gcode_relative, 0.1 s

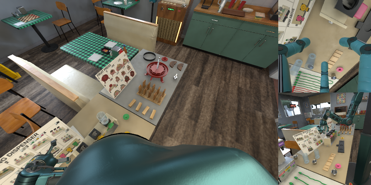R 280 355 243, 2 3 -100, -88 -48 -3, 72, tips 0 -44 152, 39 22 152, -38 22 152. Base. Head -25 55. Camera 96 -31 924, 52 -24 -82, -42 -91 0

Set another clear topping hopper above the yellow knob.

G91 G1 X-12.7 Y18.3 Z-6.9 A-0.1 B0.1 C3.0 S72.4
